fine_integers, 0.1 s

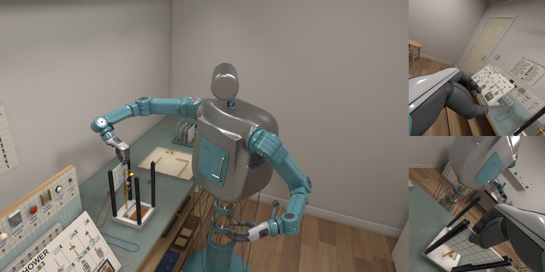R 421 -333 295, -1 10 -99, -49 86 10, 0, tips 15 39 124, 20 52 125, 4 54 125. L 268 315 281, 36 -89 -26, -93 -38 0, 31, tips 15 -23 125, 21 -70 125, 4 -70 125. Base. Camera 935 902 1125, -57 -68 -46, -78 62 6
42058,-33288,29503,-7989,30197,1615,0,1477,3905,12404,1973,5227,12486,444,5380,12488,26802,31513,28116,17137,-11516,13133,3130,1542,-2332,12466,2095,-6973,12517,432,-6952,12522,0,0,0

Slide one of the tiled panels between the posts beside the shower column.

42060,-33288,28903,-7983,30184,1604,0,1661,5410,11828,2017,4219,12088,444,4928,12316,26798,31514,28118,17136,-11517,13135,3112,1558,-2332,12471,2092,-6976,12519,429,-6926,12477,-7,-8,0
